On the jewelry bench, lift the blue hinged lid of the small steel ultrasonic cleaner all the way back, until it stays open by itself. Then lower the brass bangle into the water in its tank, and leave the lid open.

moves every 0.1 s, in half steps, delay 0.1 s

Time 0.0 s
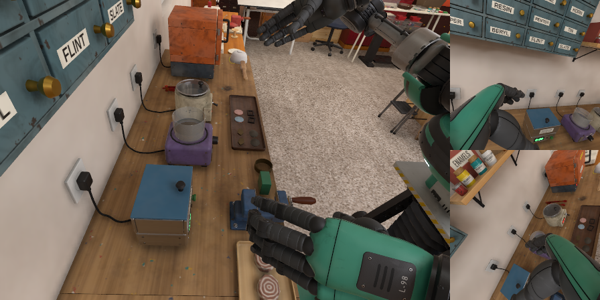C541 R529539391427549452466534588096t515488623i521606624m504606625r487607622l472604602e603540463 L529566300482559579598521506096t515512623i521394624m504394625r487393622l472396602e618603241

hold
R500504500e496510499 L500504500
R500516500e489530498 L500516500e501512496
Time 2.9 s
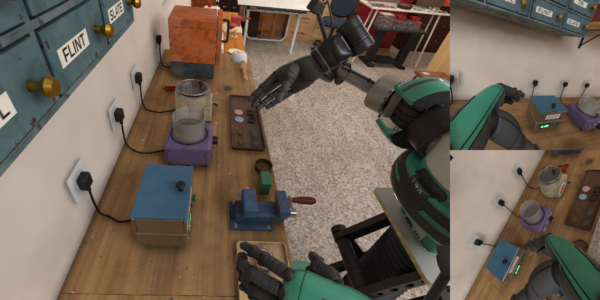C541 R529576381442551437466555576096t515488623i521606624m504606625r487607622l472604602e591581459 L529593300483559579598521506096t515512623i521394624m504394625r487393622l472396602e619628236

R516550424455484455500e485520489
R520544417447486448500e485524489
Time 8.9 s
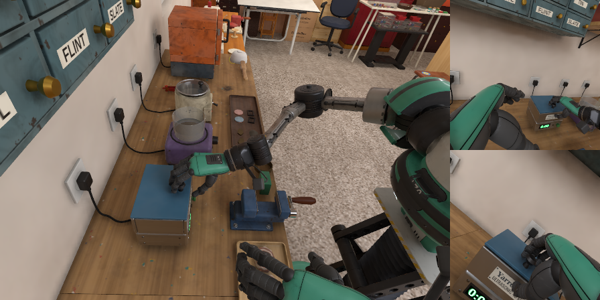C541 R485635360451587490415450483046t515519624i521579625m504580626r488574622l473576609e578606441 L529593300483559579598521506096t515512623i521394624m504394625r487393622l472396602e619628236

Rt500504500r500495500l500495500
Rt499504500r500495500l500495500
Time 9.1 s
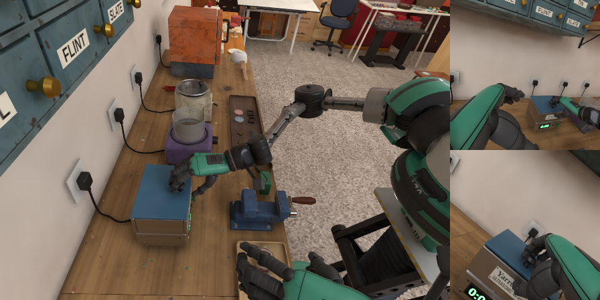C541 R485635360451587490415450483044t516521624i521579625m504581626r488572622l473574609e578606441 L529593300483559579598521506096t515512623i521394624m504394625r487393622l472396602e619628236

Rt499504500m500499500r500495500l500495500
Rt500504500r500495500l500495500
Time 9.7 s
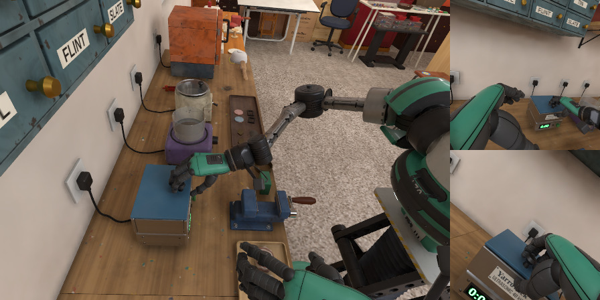C541 R485635360451587490415450483039t515525625i521579625m504580626r488572622l472573609e578606441 L529593300482559579598521506096t515512623i521394624m504394625r487393622l472396602e619628236

Rt501509498i500494500m500495499r500501500l500502500
Rt501508498l500499500
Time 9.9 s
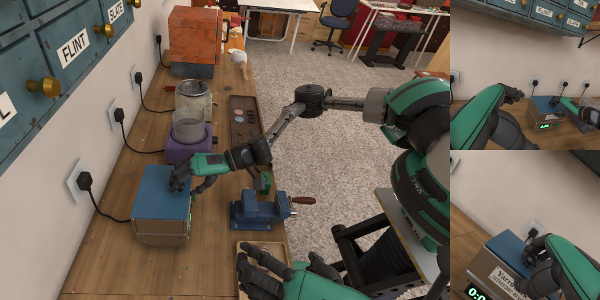C541 R485635360451587490415450483037t515526624i521577625m504579625r488573622l472575609e578606441 L529593300483559579598521506096t515512623i521394624m504394625r487393622l472396602e619628236

hold
Rr500498500
Ri499497499
R499490501501500496500
R494474500502500489500
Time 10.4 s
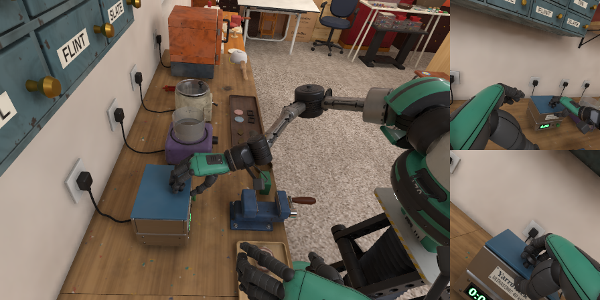C541 R485634360452587490414451482036t515526624i521576625m504579625r488571622l472574609e578606441 L529593300483559579598521506096t515512623i521394624m504394625r487393622l472396602e619628236

R489460500504500484500t500509498i499496500r500501500
R483452501502500483500t500511498
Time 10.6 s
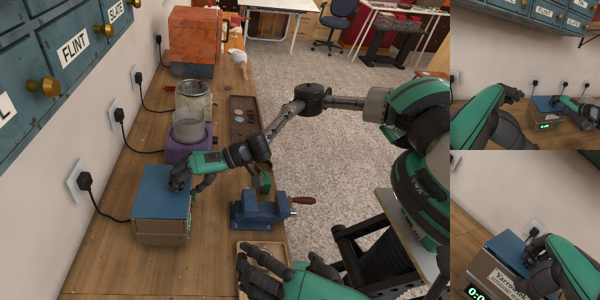C541 R484632360456589491412455482035t516527624i521575625m504578625r488571622l472574609e577604440 L529593300483559579598521506096t515512623i521394624m504394625r487393622l472396602e619628236

R479454499502500483500t500503500i500499500m500499500
R476452499502500486500t500495501i500501500m500501500r500499500
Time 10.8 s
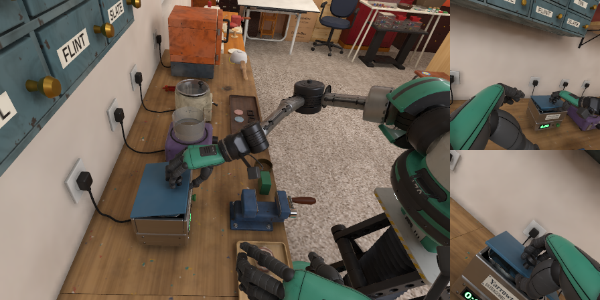C541 R482627360463593492409462481029t516531623i521575625m504576625r488572622l472574609e574599437 L529593300482559579598521506096t515512623i521394624m504394625r487393622l472396602e619628236

R469452501t500493501i500502500m500503501r500501500l500501500
R465450500499500501500t500494500i500503500m500504500l500502500
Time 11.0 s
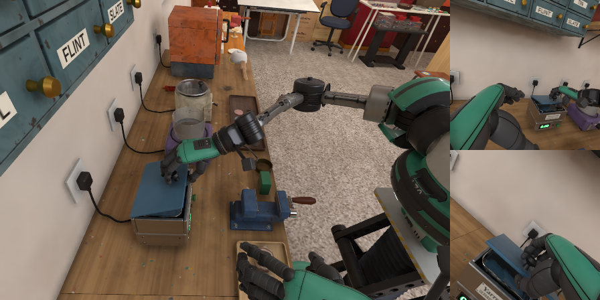C541 R480623360466594493408465481033t516528624i521575625m504577625r488572622l472574609e573598436 L529593300482559579598521506096t515512623i521394624m504394625r487393622l472396602e619628236

R462450500497500509500t500496500i500503500m500504500r500503500l500503500e488476483
R460446499498500514500t500497500i500503500m500503500r500503500l500504500
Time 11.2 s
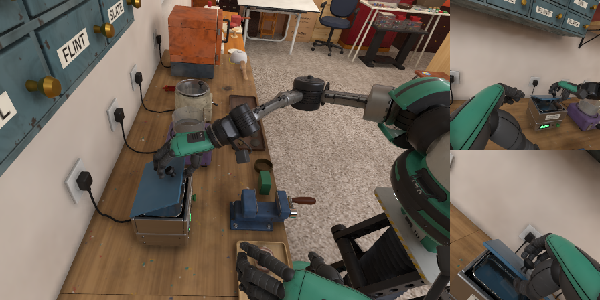C541 R476618360465593492409464481039t516524624i521577625m504580625r488573622l472576609e572595434 L529593300482559579598521506096t515512623i521394624m504394625r487393622l472396602e619628236

R458446499498500517500t500497500i500501500m500501500
R455448499498500517500i500499500m500498500
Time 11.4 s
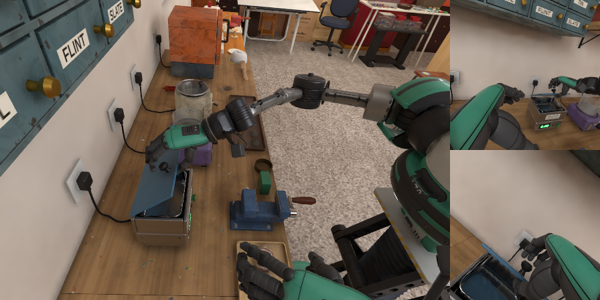C541 R471612360459591491411458481044t516521624i521579625m504581625r488575622l472579609e570592431 L529593300482559579598521506096t515512623i521394624m504394625r487393622l472396602e619628236

R450452500498500517500m500497500
R446456499498500517500m500497500
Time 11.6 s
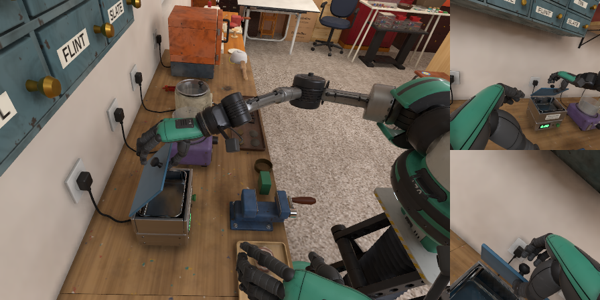C541 R467608360455589491413455482044t516520624i521578625m504580625r488575622l472579609e569592430 L529593300482559579598521506096t515512623i521394624m504394625r487393622l472396602e619628236

R446462499496500516500t500501500
R446470499496500516500
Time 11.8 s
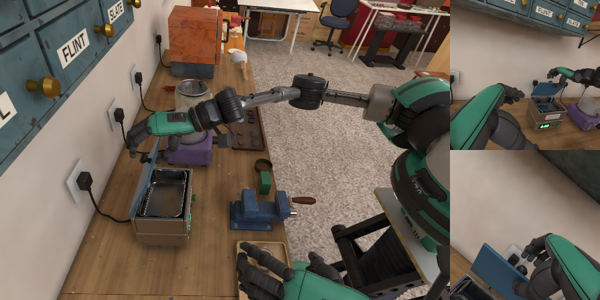C541 R460603359450586490416449482043t516520624i521577625m504578625r488575622l472579609e568590426 L529593300482559579598521506096t515512623i521394624m504394625r487393622l472396602e619628236

R449478499496500516500
R452486499496500516500t500501500
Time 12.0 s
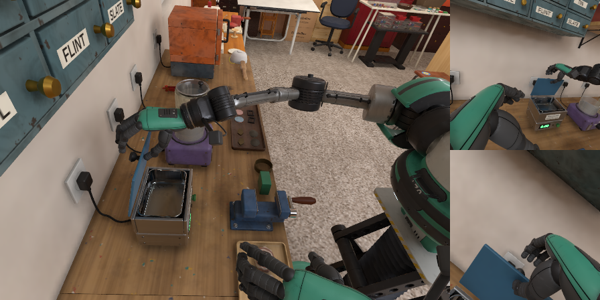C541 R454600359445583489419444483042t516520624i521577625m504578625r488575622l472579609e566590422 L529593300482559579598521506096t515512623i521394624m504394625r487393622l472396602e619628236

R459492500496500513500
R466496501499502510500
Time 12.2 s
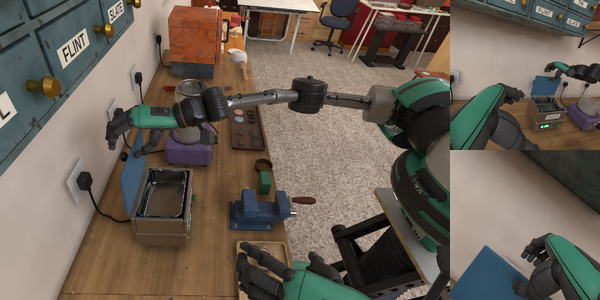C541 R450599359442580487421440483042t516521624i521577625m504578625r488575622l472579609e566590419 L529593300482559579598521506096t515512623i521394624m504394625r487393622l472396602e619628236

R475498501
R482498499t500497500r500503500l500501500
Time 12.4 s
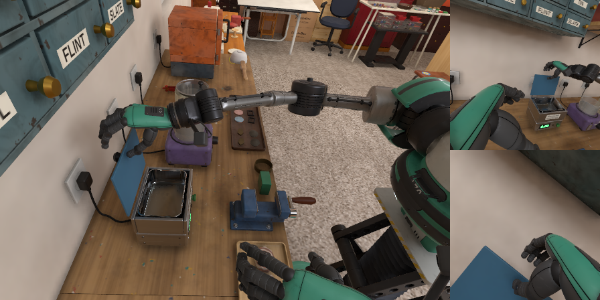C541 R447599359440579488423439484042t516521624i521577625m504578625r488575622l472579609e565590416 L529593300482559579598521506096t515512623i521394624m504394625r487393622l472396602e619628236

R489500500t499495500
hold
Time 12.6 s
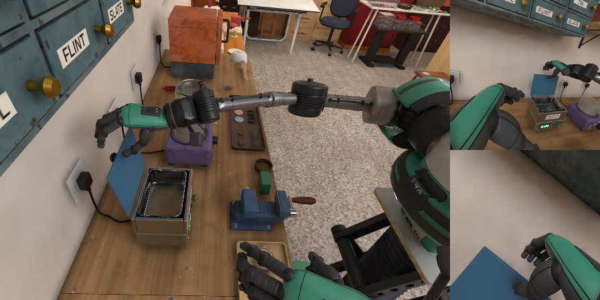C541 R446599359440579488423439484044t516519624i521577625m504578625r488577622l472580609e565589414 L529593300482559579598521506096t515512623i521394624m504394625r487393622l472396602e619628236

hold
hold
R518494501m500499500e505498524
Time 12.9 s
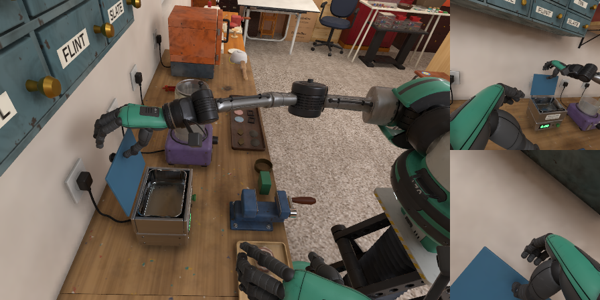C541 R445599359440579488423438484046t515516624i521577625m504578625r488578622l472580609e565589414 L529593300482559579598521506096t515512623i521394624m504394625r487393622l472396602e619628236

R540490501t500501500r500499500l500499500e509498546
R567482502t500505500i500498500m500499500e519508567
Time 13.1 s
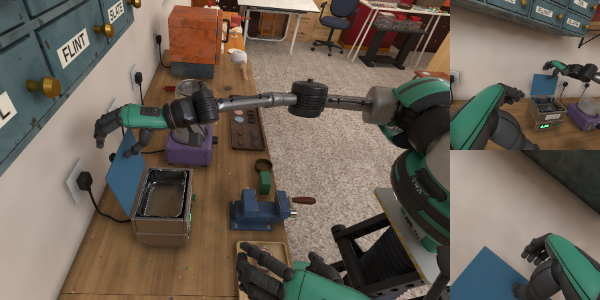C541 R448598359440579488423438484046t515516624i521577625m504578625r488578622l472580609e566589418 L529593300483559579598521506096t515512623i521394624m504394625r487393622l472396602e619628236

R586482504t500502500m500498500r500498500e522512573
R597486511500496500500t500503500l500499500e531510584
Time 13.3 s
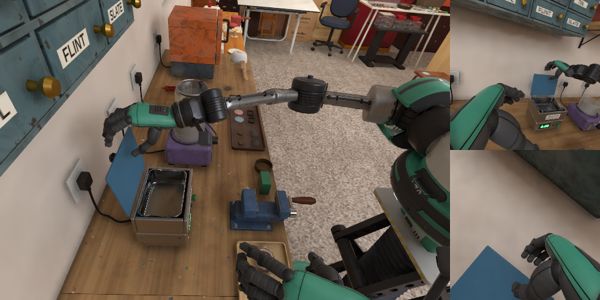C541 R452597359439579488423438484045t515517624i521577625m504577625r488578622l472579609e566590422 L529593300483559579598521506096t515512623i521394624m504394625r487393622l472396602e619628236

R597502522503494497500t500499500i500499500m500498500r500498500l500499500
R593522538503492494500t500503500i500499500l500498500
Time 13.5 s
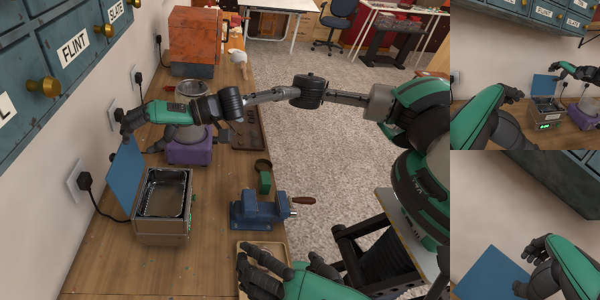C541 R462595360439578487423438484042t515519624i521575625m504576625r488577622l472579609e569591430 L529593300482559579598521506096t515512623i521394624m504394625r487393622l472396602e619628236

R589536548504490493500t500501500i500499500m500498500r500498500
R587548556504488493500t500504500i500499500
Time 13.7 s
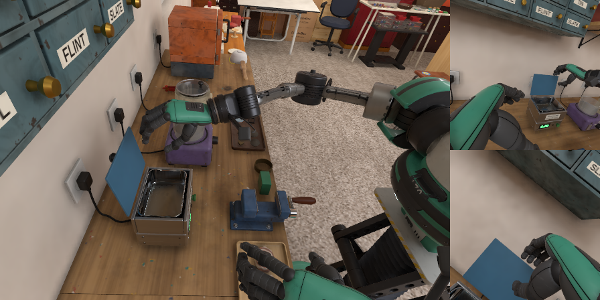C541 R474598365441579487423439481040t515520624i521575625m504575625r488576622l472578609e577594443 L529593300483559579598521506096t515512623i521394624m504394625r487393622l472396602e619628236

R587548559505488494500t499500500i500499500r500498500l500499500
R587550562505488494500t500503500i500499500m500499500l500499500e578500581
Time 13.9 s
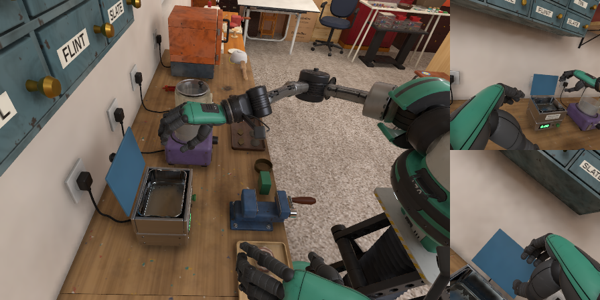C541 R482603371443581485423441477038t515522624i521574625m504574625r488574622l472577609e583595452 L529593300483559579598521506096t515512623i521394624m504394625r487393622l472396602e619628236

R588550561505488491500t500499500i500498500m500499500l500498500
R587552559505488491500t500503500i500499500
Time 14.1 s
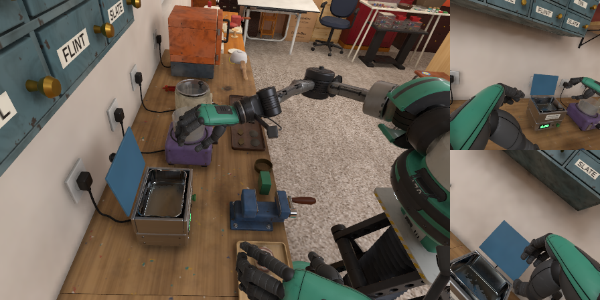C541 R491608377444582485423442473036t515522624i521574625m504573625r488574622l472576609e592595459 L529593300483559579598521506096t515512623i521394624m504394625r487393622l472396602e619628236

R587552559504486493500t500499500i500498500m500498500r500499500l500498500
R586554561504486493500t500504500i500499500m500499500
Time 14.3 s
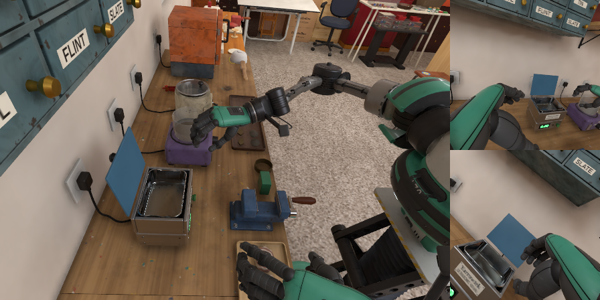C541 R497612381446583484423444470036t515522624i521573625m504573625r488573622l472575609e596595463 L529593300483559579598521506096t515512623i521394624m504394625r487393622l472396602e619628236

R587552562505488491500t499500500m500498500r500498500l500498500
R586552561507488493500t500503500m500499500
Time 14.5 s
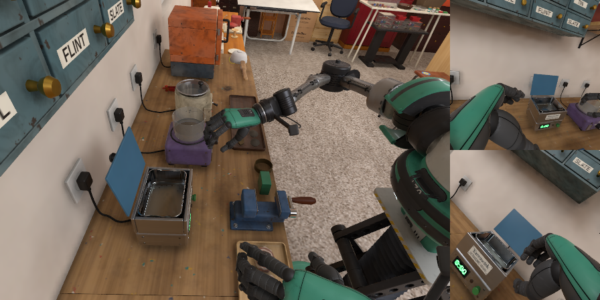C541 R508618389449584483423446464033t515524624i521572625m504572625r488573622l472574609e611592471 L529593300483559579598521506096t515512623i521394624m504394625r487393622l472396602e619628236

R587550559505488494500t500499500i500498500m500498500r500498500
R587552559504486493500t501504499i500499500m500499500
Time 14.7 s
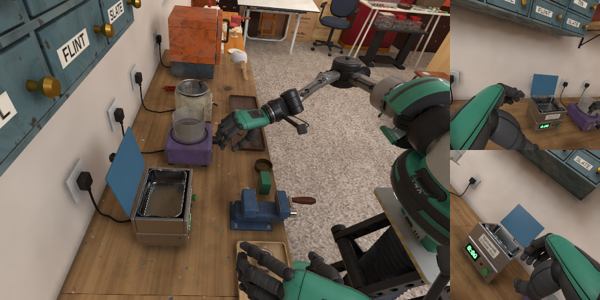C541 R514622394451585483424448461032t515524624i521572625m504571625r488572622l472573609e616591473 L529593300483559579598521506096t515512623i521394624m504394625r487393622l472396602e619628236

R587552559505486491500t501500500i500498500m500499500l501499500
R586552561507488493500t500503500i500499500r500499500
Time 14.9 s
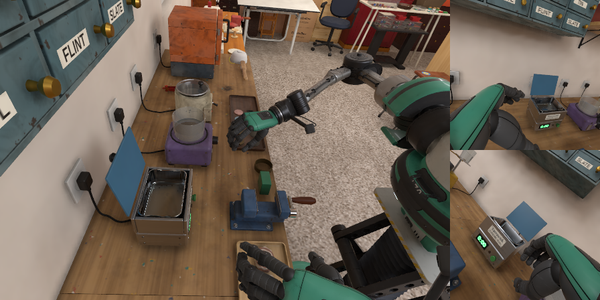C541 R523627399453586482425450457031t515525624i521571625m504570625r488571622l472573609e627588475 L529593300483559579598521506096t515512623i521394624m504394625r487393622l472396602e619628236

R584552559505488494500t500506499i500498500m500498500r500499500l500498500
R575556554503488494500t499500500i500501500m500499500
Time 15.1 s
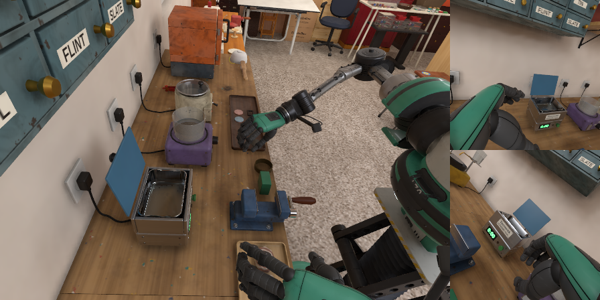C541 R533634407456588482426453452028t515526624i521570625m504570625r488570622l473572609e641581476 L529593300483559579598521506096t515512623i521394624m504394625r487393622l472396602e619628236

R562560545503490494500t500497500i500499500
R539566528t500496501
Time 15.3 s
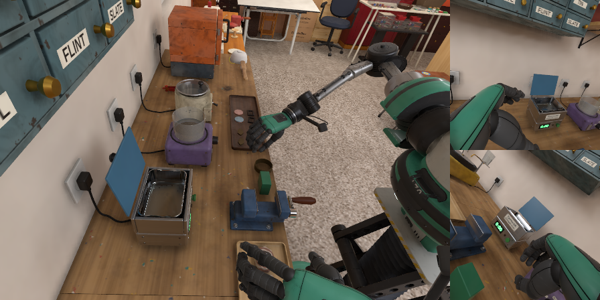C541 R541639412458589481427454449026t515528624i521570625m504569625r488570622l472571609e646576475 L529593300483559579598521506096t515512623i521394624m504394625r487393622l472396602e619628236

R520568513
R507556504 L500500500
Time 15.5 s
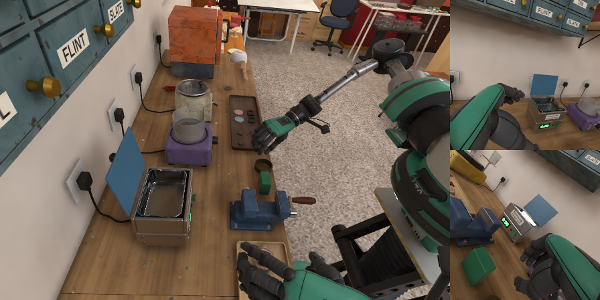C541 R544644415459589481427456448028t515526624i521569625m504569625r488570622l472571609e647577475 L529593300482559579598521506096t515512623i521394624m504394625r487393622l472396602e619628236

R503542500501498499500
R501522499
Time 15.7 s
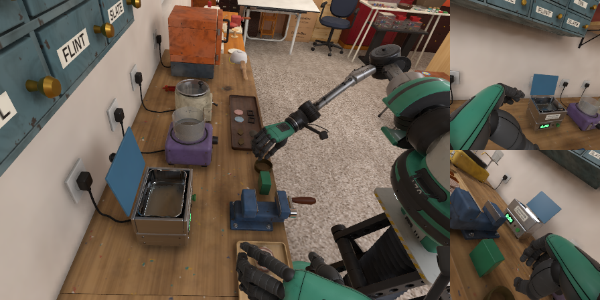C541 R545651415459589481427456448028t515525625i521569625m504569625r488569622l472571609e647583475 L529593300483559579598521506096t515512623i521394624m504394625r487393622l472396602e619628236

R501508499
hold
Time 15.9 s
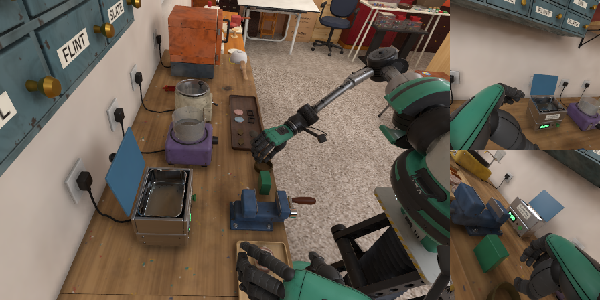C541 R545653415460590481427456447028t515525625i521569625m504569625r488569622l472571609e647583475 L529593300482559579598521506096t515512623i521394624m504394625r487393622l472396602e619628236

hold
R500500500
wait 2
R496518504m500499500r500499500
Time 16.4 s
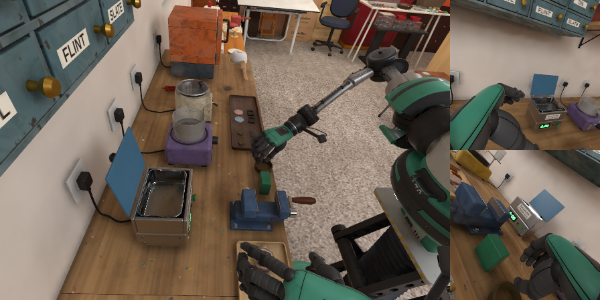C541 R545653415460590481427456447028t515525625i521569625m504569625r488569622l472571609e647583475 L529593300482559579598521506096t515512623i521394624m504394625r487393622l472396602e619628236

R490536507t500501500i500499500l500499500
R490542507
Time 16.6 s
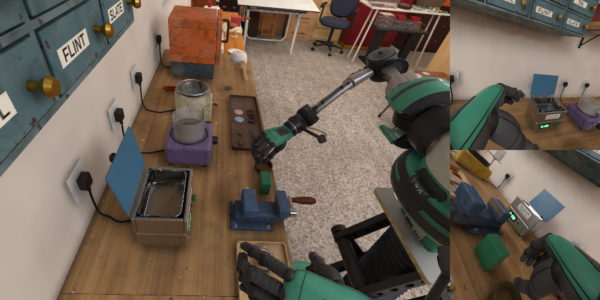C541 R544655416460590482427456447028t515525625i521568625m504568625r488569622l472571609e646586476 L529593299482559579598521506096t515512623i521394624m504394625r487393622l472396602e619628236

R495538506m500499500r500499500
R499534501
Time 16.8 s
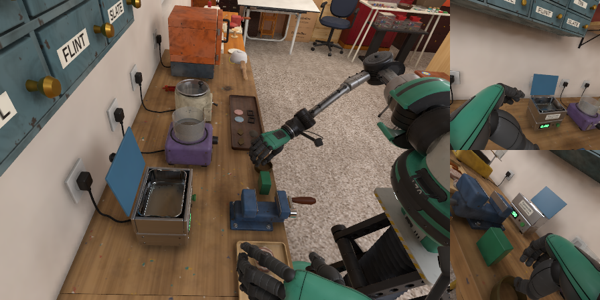C541 R543659416460590481427456447027t515526625i521568625m504568625r488569622l472570609e645588476 L529593300482559579598521506096t515512623i521394624m504394625r487393622l472396602e619628236

R500528500t500503500i500498500m500497500r500497500l500497500
R501518499t500505500i500496500m500495500r500495500l500495500
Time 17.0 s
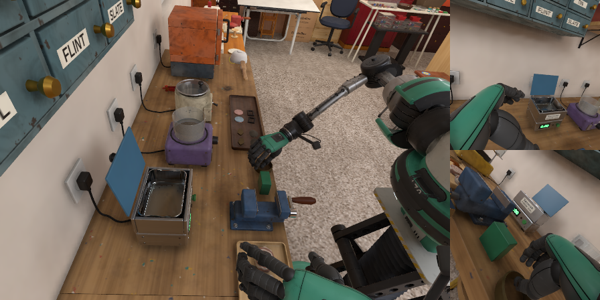C541 R543663417460590482428456447026t515526625i521568625m504567625r488568622l472570609e645592475 L529593300483559579598521506096t515512623i521394624m504394625r487393622l472396602e619628236

R501510499t500505500m500495500r500495500l501494500
R500506500t500505500i500496500m500495500r500495500l501494500
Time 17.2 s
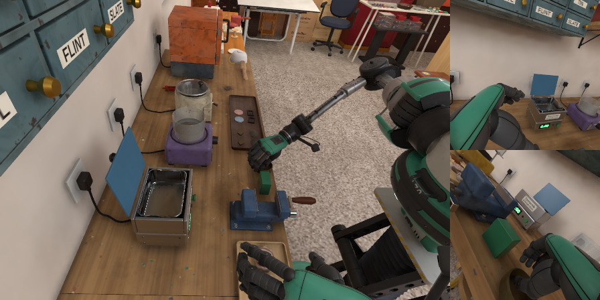C541 R543665417460590482428456447020t515529625i521565625m504564625r488565622l472567609e645593475 L529593300482559579598521506096t515512623i521394624m504394625r487393622l472396602e619628236

R500506500t500505500i500496500m500495500r500495500l500494500
Rt500504500i500496500m500495500r500495500l500494500
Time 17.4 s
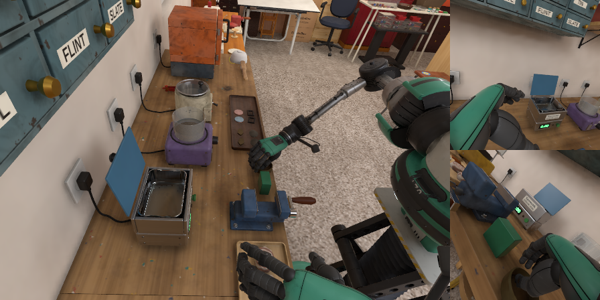C541 R543665417460590482427457447014t515533624i521563625m504561625r488562622l473563609e645594475 L529593300482559579598521506096t515512623i521394624m504394625r487393622l472396602e619628236

R501500501t500504500i500496500m500495500r500495500l500494500
R500484503t500504500i500496500m500495500r500495500l500494500
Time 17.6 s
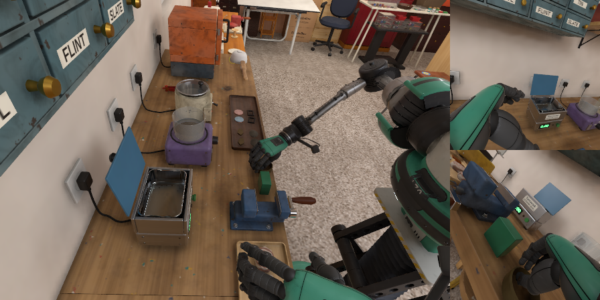C541 R543665417460590482427457447008t515536624i521560625m504558625r488559622l472559610e645594475 L529593300482559579598521506096t515512623i521394624m504394625r487393622l472396602e619628236

R499466501t500504500i500496500m500497500r500495500l500495500
R500450500t500499500i500496500m500500499r500494500
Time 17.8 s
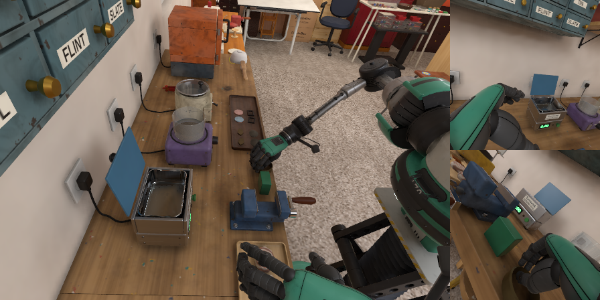C541 R543665417460590482427457447006t515537625i521559625m504556626r488556622l472556610e645593475 L529593300482559579598521506096t515512623i521394624m504394625r487393622l472396602e619628236

R500444500i500495500
R500444500t500504499i500499500m500498500l500499500
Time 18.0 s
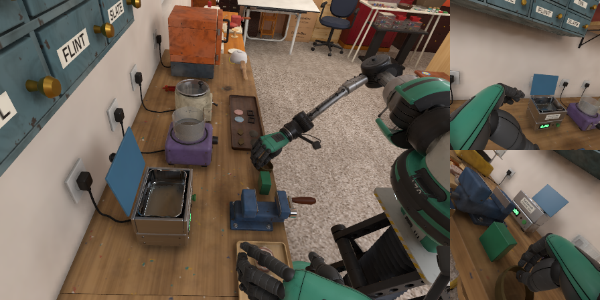C541 R543660417460590482427456447004t515537625i521557625m504555626r488553622l472554610e645589476 L529593300483559579598521506096t515512623i521394624m504394625r487393622l472396602e619628236

R499452499t501512496i500497498m500496499
R499470499t502519494i500494497m500494498
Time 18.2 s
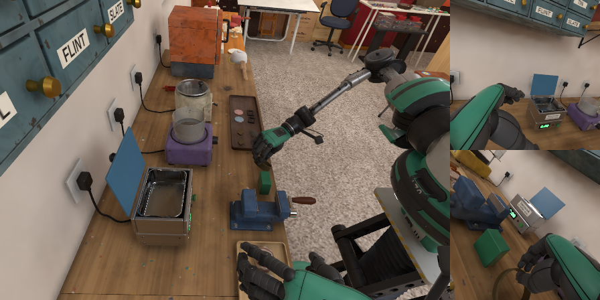C541 R543653417460590481427456447004t515536625i521555626m504555625r488551622l472553610e646581476 L529593300482559579598521506096t515512623i521394624m504394625r487393622l472396602e619628236

Rt502518493i500491496
R500496500t501515494m500494497
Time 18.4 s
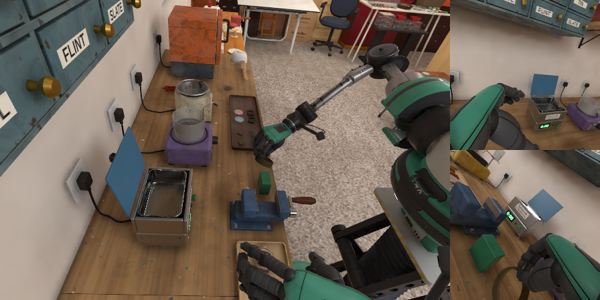C541 R543651417460590481427456447001t515540624i521556625m504555625r488550622l472553610e646580475 L529593300482559579598521506096t515512623i521394624m504394625r487393622l472396602e619628236

Rt501514495i499490496
hold
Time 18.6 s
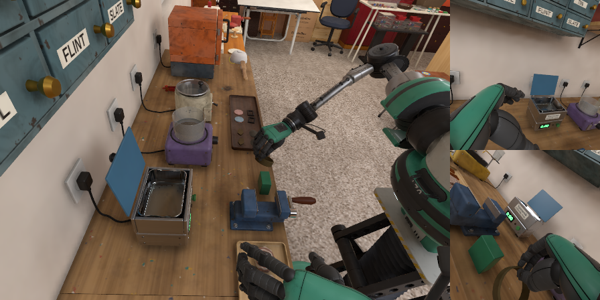C541 R543651417460590481427456447000t516540624i522556625m504555625r488550622l472553610e646580475 L529593300483559579598521506096t515512623i521394624m504394625r487393622l472396602e619628236

R500500500
hold
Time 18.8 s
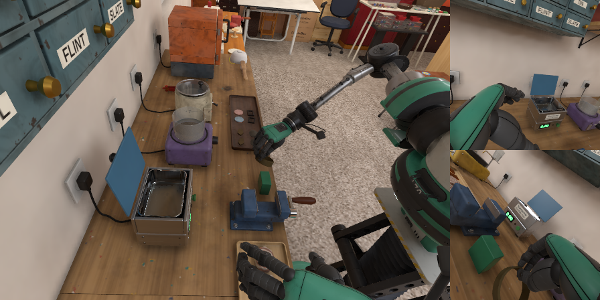C541 R543651417460590481427456447000t515540624i521556625m503554625r488550622l472553610e646580475 L529593300483559579598521506096t515512623i521394624m504394625r487393622l472396602e619628236

hold
R488486492503496500500
